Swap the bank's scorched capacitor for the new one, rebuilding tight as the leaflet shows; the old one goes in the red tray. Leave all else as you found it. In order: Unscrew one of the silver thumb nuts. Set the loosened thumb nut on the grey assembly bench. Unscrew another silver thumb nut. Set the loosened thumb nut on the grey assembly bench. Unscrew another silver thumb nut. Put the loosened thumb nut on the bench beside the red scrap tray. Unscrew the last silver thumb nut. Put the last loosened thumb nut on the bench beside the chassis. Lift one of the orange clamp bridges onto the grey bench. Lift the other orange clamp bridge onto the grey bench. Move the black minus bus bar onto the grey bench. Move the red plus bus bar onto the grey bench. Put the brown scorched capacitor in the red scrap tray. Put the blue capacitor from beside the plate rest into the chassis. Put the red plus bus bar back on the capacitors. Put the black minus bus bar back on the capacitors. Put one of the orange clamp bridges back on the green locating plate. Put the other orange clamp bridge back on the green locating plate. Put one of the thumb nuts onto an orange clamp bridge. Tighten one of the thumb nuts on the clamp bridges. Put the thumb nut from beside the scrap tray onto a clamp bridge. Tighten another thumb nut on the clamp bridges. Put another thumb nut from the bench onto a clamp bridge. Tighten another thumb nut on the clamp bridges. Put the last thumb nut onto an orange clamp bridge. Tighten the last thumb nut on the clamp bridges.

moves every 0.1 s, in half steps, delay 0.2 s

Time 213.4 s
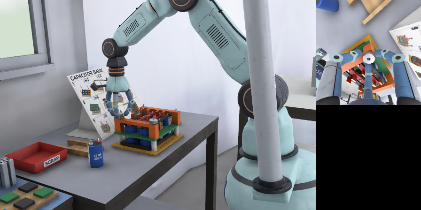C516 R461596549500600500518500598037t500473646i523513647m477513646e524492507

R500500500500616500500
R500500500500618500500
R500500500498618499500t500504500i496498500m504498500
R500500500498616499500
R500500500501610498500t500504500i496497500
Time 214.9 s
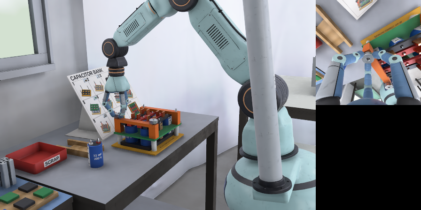C516 R461596549500600500599500510023t500480646i516510646m483509646e524492507

R501498498499380502500t500520489i475484483m525487484
R501498498500380500500t500520490
R501498498500384500500
R501498498500384500500
R501498498500384500500
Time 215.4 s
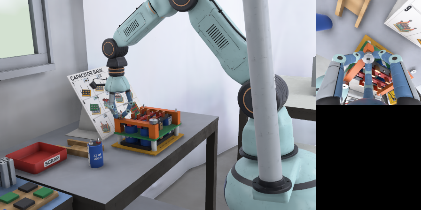C516 R461596549500600500532500595022t500480646i517510646m484510646e524492507

R501498498500380500500
R501498498499380502500
R501498498500382500500
R501498498500382500500
R501498498500384500500
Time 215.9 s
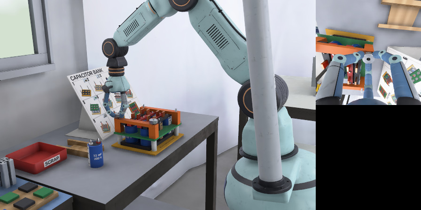C516 R461596549500600500429500570022t500481646i517510646m484510646e524491507

R501498498500384500500
R501498498500382500500
R503498499500380500500
R503498499500382500500
R501498498500382500500i475482483
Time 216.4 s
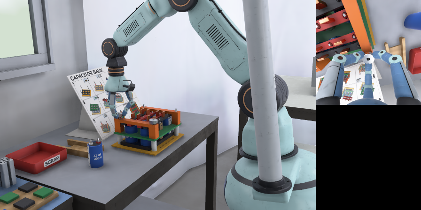C516 R460596549500600500406500467022t500481646i516510646m483510646e524492507

R503498499502382501500
R503498499502384501500
R503498499500382500500
R502498501500382500500t500515493i481487488m520490489
R502498501500384500500t500505498i493496497m507497497
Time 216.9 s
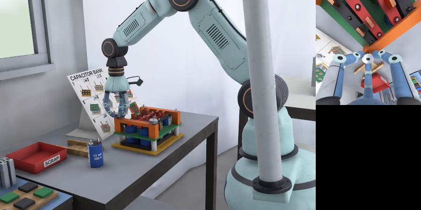C516 R460596549500600500490500401022t500480646i516509646m483509646e524491507

R502498501500390500500t500499500i501501500m499501500
R500498500500432500500t500497500i503502500m497502500
R500500500500476500500t500496500i504502500m497503500
hold
Ri504502500m498502500
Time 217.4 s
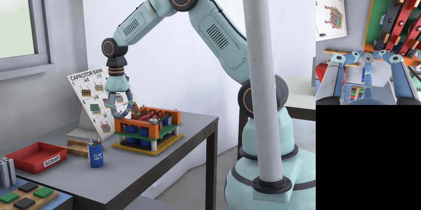C516 R461596549500600500569500427028t500477646i519511647m480510646e524491507

R500500500499508502500t500499500m498501500
R500500500500546500500t500499500
R500500500500586500500t500499500
R500500500500604500500t500499500m499501500
R500498500500606500500
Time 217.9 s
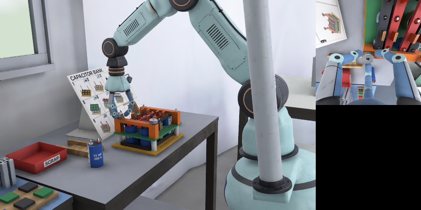C516 R461596549500600500549500413036t500474646i523513646m478513646e524491507

R500498500500606500500
R500500500501606498500
R500500500499608497500
R500500500498608499500
R500500500500606500500
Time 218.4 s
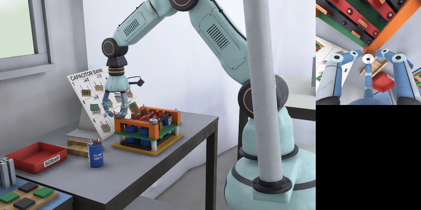C516 R461595549501600500452501412037t500473646i523514647m477513646e524491506

R500500500500606500500
R500500500500606500500
R500500500500608500500
R500500500500608500500
R500500500500606500500t500505500i496497500m503498500
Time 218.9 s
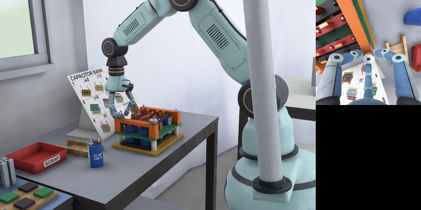C516 R461595549500600500400500496037t500473646i523514647m477514646e524491507

R500500500498606499500
R500500500498598499500m503498500
R500500500500562500500t500505500i496498500m503498500
R500500500500522500500i495498500m503498500
Rt500505500i499500500m503498500
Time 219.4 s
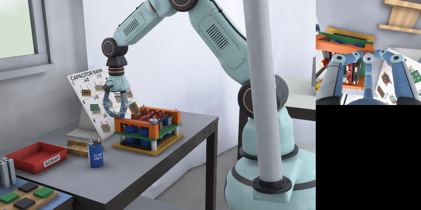C516 R461595549500600499438501579029t500478646i520511647m480512646e524492507

Rt500503499i495497498m504498499
R500500500500492500500t500511495i484491492m514492493
R500500500500454500500t500515492i479488488m519489489
R500500500500416500500m518490490
R500500500502398501500t500515492i480488488m519490489
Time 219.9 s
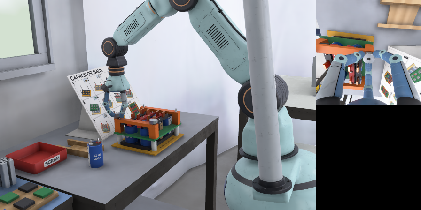C516 R461595549500600499436501577024t500481647i518510647m482510646e524492507

R500498500501394503500t500517491i478486486m522489487
R500498500499392502500t500519490i476485484m524487485
R500498500500392500500t500520489i475484483m525487484
R500498500500394500500
R498498499500394500500
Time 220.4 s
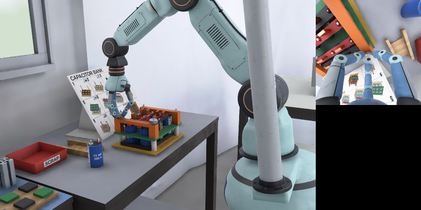C516 R461596549500600500400500490023t500482646i517510646m482510646e524491507

R498498499500394500500
R499498497500396500500
R499498497499394502500
R501496498499394502500
R501494498502394501500
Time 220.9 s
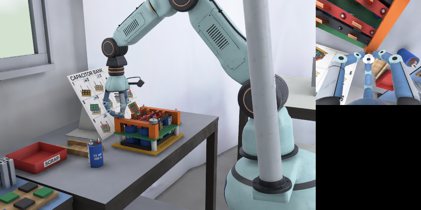C516 R461595549501600500455500411022t500482646i517510646m482509646e524492507

R501494498502394501500
R501496498499396502500
R501496498500402500500
R501496498500438500500
hold
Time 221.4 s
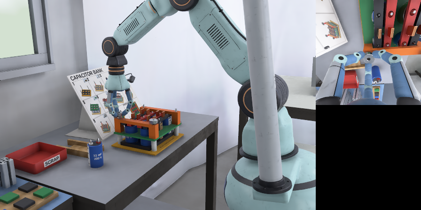C516 R461595549500600500552500414022t500482646i517509646m483510645e524491507

hold
hold
R501482496
R498468493500504500500
R487470483500512500500t500518491i478486486m522489487
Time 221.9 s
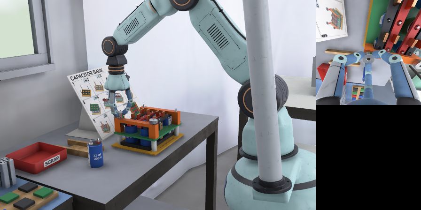C516 R461594549500600500566500425022t500482646i517509646m483510645e524491506

R475484470498526499500t500514493i482489490m517491491
R462506457498550499500t500516492i480488488m520490489
R455524448500574500500t500518491i477486486m522488487
R454530445501590498500t500520489i474485483m524486485
R454530443500600500500
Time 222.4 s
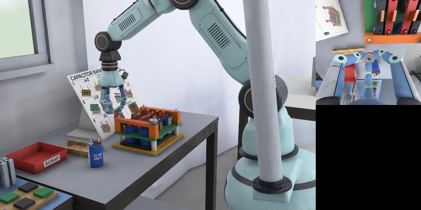C516 R454591541500600499541499409023t500482646i518509646m483511646e524490503

R454532443500604500500
R453532443500606500500
R453532443500604500500
R453532443497604501500
R452530445499604502500
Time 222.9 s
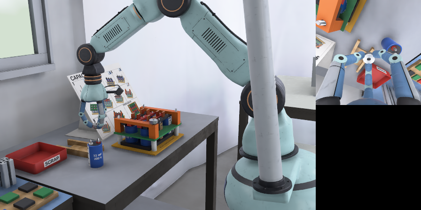C516 R442599525501600501449501414022t500482646i518509646m483510645e514496499

R454530443500606500500
R454532443500606500500
R454534445499602502500
R456544446499596502500
R462554452498584499500
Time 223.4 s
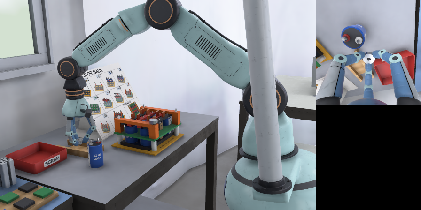C516 R429608509501600501400501496022t500482646i518509646m483510645e505504494

R477560470498558499500
R488558485499530502500
R497542497
R500526500499502502500t500515493i479489489m518489490
R500514500t500505498i493496497m507496497
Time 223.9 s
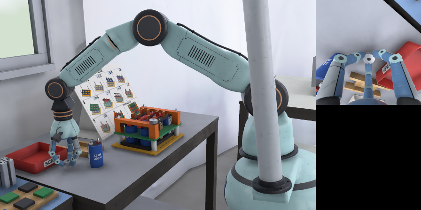C516 R422623500501600500413501549022t500482646i518509646m483511645e495515490

Rt500499500i501500500m499500500
Rt500497500i503501500m498502500
Rt500495500i504502500m496503500
Rt500491500i507504500m493504500
Ri505504500
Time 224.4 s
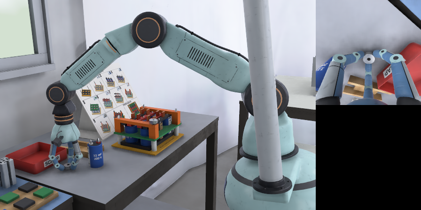C516 R422625500500600499413500550028t500479646i520511647m481512646e495517490

Rm497501501
hold
hold
R500480500
R502458501500504500500
R508430503500518500500
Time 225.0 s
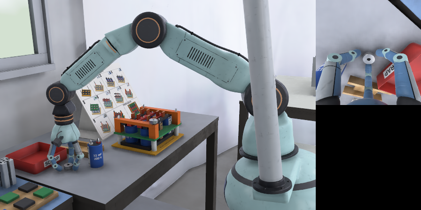C516 R422625500500600500413500550042t500471646i525515647m475515647e495517490

R514408507500538500500
R531402513501570498500
R549410517501596498500
R563428525501606498500
R577446529499608497500
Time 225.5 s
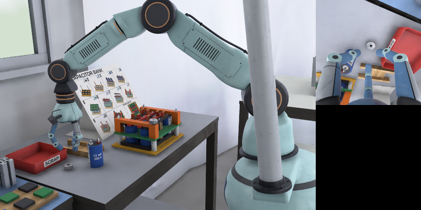C516 R426606501500600500433500574042t500471646i526515647m475514647e503505490

R586464533499608497500
R592478535499610497500
R594488536501610498500
R594492536501610498500
R594494536499610497500
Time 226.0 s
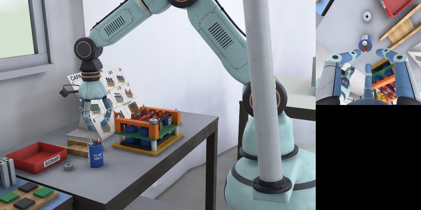C516 R447592510500600500529500596042t500471646i525515647m475514647e521488492

R594494536499610497500
R595494536501610498500
R595496536501604498500
R595496536501586498500
R590494534501564498500
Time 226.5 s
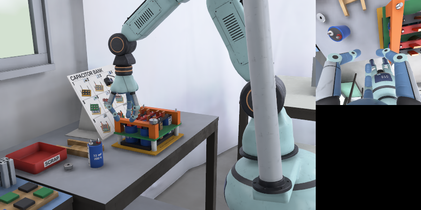C516 R473590520500600499597501522042t500471646i525515647m475514647e539479492

R569496527501536498500
R545498518501514498500
R520500509
R505498504
hold
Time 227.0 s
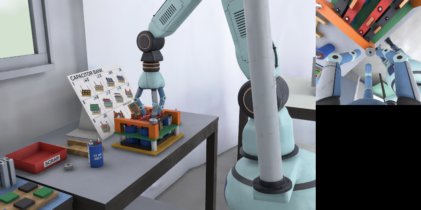C516 R494589529499600500596501471042t500471646i525515647m475514647e551474489

hold
R498508499501508498500
R499516497500518500500
R499522497500516500500
R500526500500510500500
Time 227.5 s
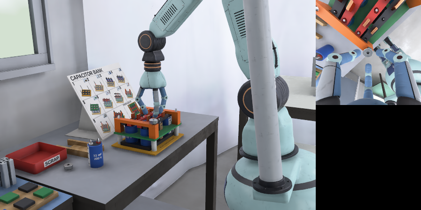C516 R494590529500600500595500468042t500471646i525515647m475514647e550474490

R500526500500506500500
R500522500t500504501i496497500m505497500
R500514500
Rt500504500i495497500m505497500
R500502500t500506500i495498500m505497500
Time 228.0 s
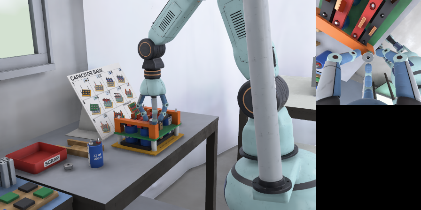C516 R494596529500600500592500460040t500472646i525514647m476514647e547476492

Rt500506500i495498500m505497500
Rt500505500i495497500m505497500
Rt500500499i495497500m501500500
Rt500509496i490494495m511494494
R500500500t500517492i481489489m520488488
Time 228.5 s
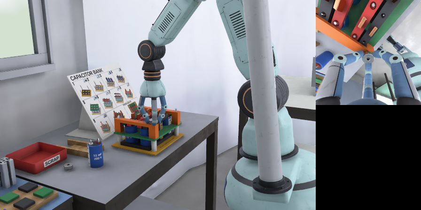C516 R494597529500600500592500460026t500478647i518511648m482511648e547476492

R500500500500492500500i481489488m520488488
R500500500500450500500
R500498500500406500500
R500498500500388500500t500517493i482488489m521489488
R499498497500384500500t500519491i479487487m524487486
R501498498500382500500t500521489i477485484m526486483
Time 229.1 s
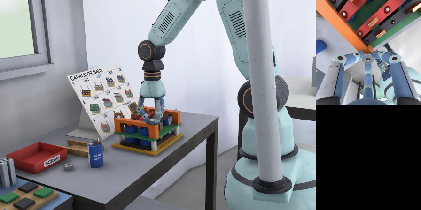C516 R494597529500600500600500496023t500480646i516510646m483509647e546476492

R500498500500382500500t500521489i475484483m527485482
R501498498500380500500
R501498498499382502500
R500498500499382502500
R500498500502382501500
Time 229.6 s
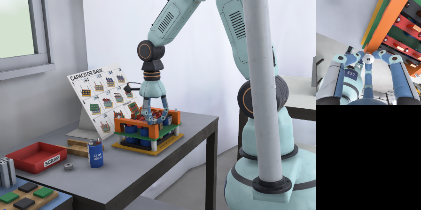C516 R494597529501600500547500588023t500481646i516511646m483510647e546476492

R501498498502382501500
R501498498500382500500
R500498500500382500500
R500498500500382500500
R500498500500382500500
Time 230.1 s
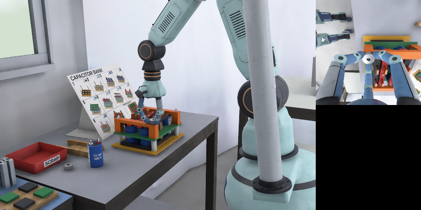C516 R494597529500600500440500580023t500481646i516511646m483510647e547476492

R500498500500384500500
R501498498500382500500
R501498498500382500500
R500498500500382500500i476483483
R500498500500380500500
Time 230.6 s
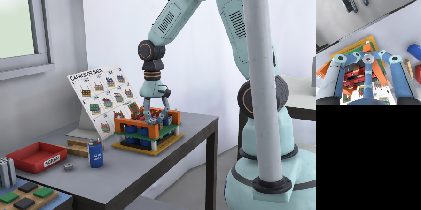C516 R494597529500600500402500481023t500481646i516511646m483510647e547476492

R501498498500382500500
R501498498500384500500
R500498500502382501500
R500498500501382503500t500516492i482487488m521489487
R501498498500384500500t500505498i493495497m508496497
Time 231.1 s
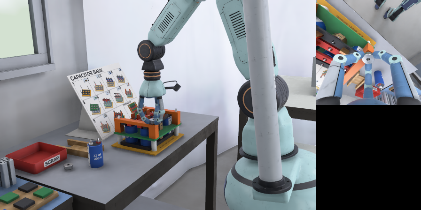C516 R494597529500600500475500403022t500481646i516510646m483509647e546476492

R500498500500390500500t500499500i501501500m499500500
R500498500500432500500t500497500i502502500m497502500
R500500500500478500500t500496500i504502500m496503500
Rt500494500i506502500m495504500
R500500500t500496500i505501500m496503500
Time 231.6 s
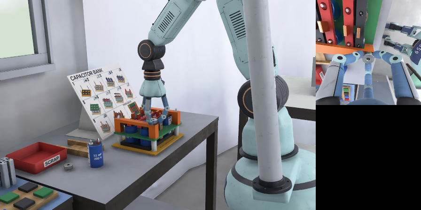C516 R494597529500600500565500424027t500478647i518512647m481510647e547476492

Ri503501500m498501500
R500500500500508500500
R500500500500550500500
R500500500500594500500
R500500500500612500500
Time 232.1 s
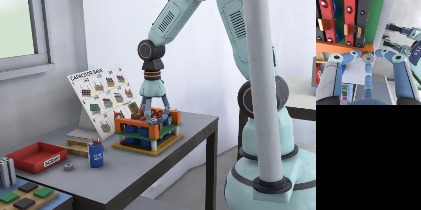C516 R494597529500600500564500423038t500473647i523514647m477514647e547476492

R500500500500616500500
R500500500498616499500
R500500500498618499500
R500500500501618498500
R500500500501616498500
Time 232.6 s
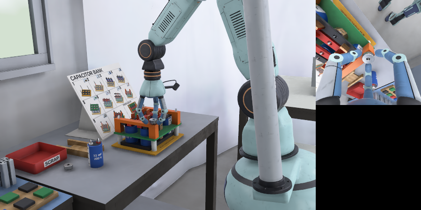C516 R494597529500600500469500405038t500473647i524514647m477513647e547476492

R500500500500616500500
R500500500500616500500
R500500500498616499500
R500500500500618500500
R500500500500618500500
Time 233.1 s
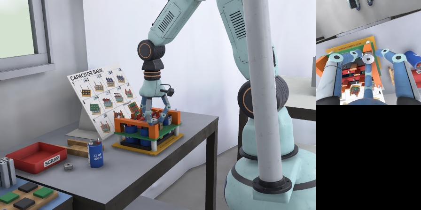C516 R494597529500600500401500488038t500473647i524514647m477513647e547476492

R500500500500616500500
R500500500500618500500
R500500500500616500500
R500500500500618500500
R500500500500618500500
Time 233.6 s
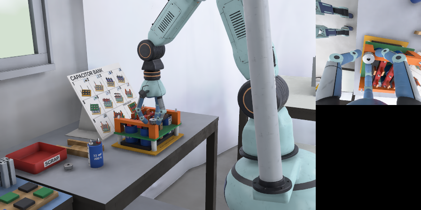C516 R494597529500600500446500584038t500473647i524514647m477513647e547476492

R500500500500616500500
R500500500500618500500
R500500500500618500500
R500500500500618500500
R500500500500618500500
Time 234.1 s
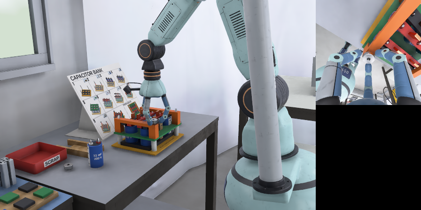C516 R494597529500600500552500585038t500473647i524514647m477513647e547476492

R500500500500616500500t500505500i495497500m505497500
R500500500500618500500
R500500500500608500500t500505500m505497500
R500500500500566500500t500505500i495497500m505497500
R500500500500524500500t500505500i495497500m505497500
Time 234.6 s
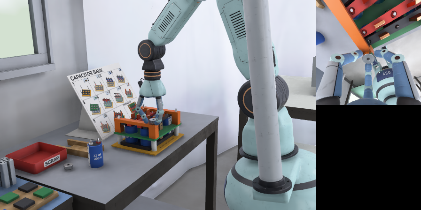C516 R494597529500600500599500489031t500476647i521512647m480512647e547476492

Rt500501499i498499499m502498499
Rt500509496i488494494m512492494
R500500500500492500500t500517491i479488487m521487486
R500500500500450500500t500522488i473485482m527484481
R500500500500406500500t500521489
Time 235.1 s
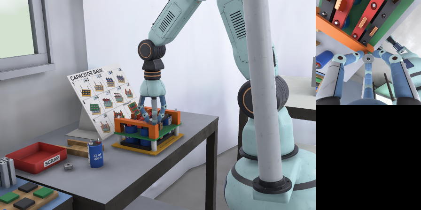C516 R494597529500600500592500461025t500479647i518510647m483510647e547476492

R500498500500386500500i475485483
R500498500500382500500t500520490m526485483
R500498500502380501500
R500498500502382501500
R500498500500382500500
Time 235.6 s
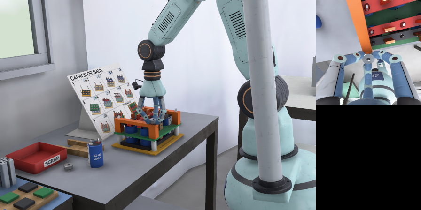C516 R494597529500600500592500540022t500481646i517510646m483509646e546476492

R500498500500382500500
R500498500499382502500
R501498498499384502500
R501498498500382500500
R500498500500382500500
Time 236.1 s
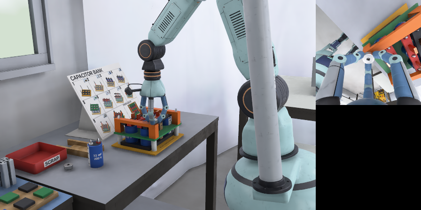C516 R494597529500600500503500600022t500481646i517510646m483509646e547476492

R500498500500384500500
R501498498502382501500
R501498498502380501500
R501498498500380500500i476484484m527486483
R501498498500382500500
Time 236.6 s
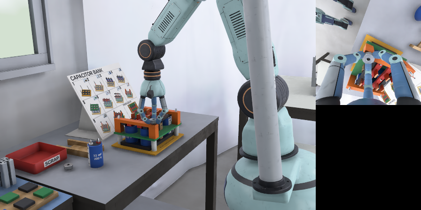C516 R494597529500600500411500546022t500481646i517510646m483509646e547476492

R500498500500382500500
R501498498500382500500
R501498498500382500500
R501498498500382500500
R501498498500382500500
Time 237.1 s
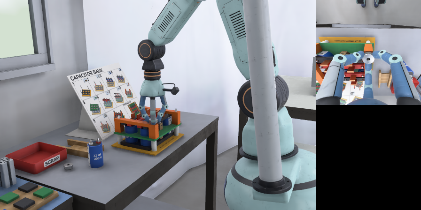C516 R494597529500600500420500440022t500481646i517510646m483509647e547476492

R501498498500382500500
R501498498500382500500t500515493i481488489m521489488
R500498500500380500500t500505498i493496497m508496497
R500498500500388500500t500499500i501501500m499501500
R500498500501432503500t500497500i502502500m497502500
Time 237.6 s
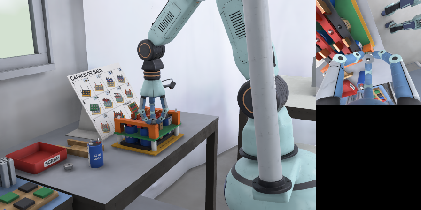C516 R494597529500600500519500402023t500480646i517510646m483509647e547476492

R500500500499476502500t500495500i504502500m496503500
R502500501500496500500t500494500i505502500m494504500
R500500500t500496500m496503500
Rm498501500
R500500500500510500500
